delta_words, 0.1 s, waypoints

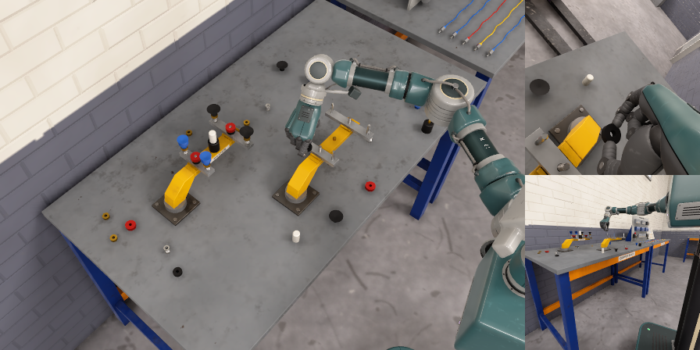R 100 1130 887, -1 100 0, -40 0 -92, 10, tips 17 30 106, 18 63 108, 6 45 63, -10 43 56, -22 41 51. Base. Camera 2155, -1 82 58, 100 2 0

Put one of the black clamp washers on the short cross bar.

R right 36 up 2 away 28 ccw 15 close 10t501504498i501494498m500500500r500500500l501499501 B500500500
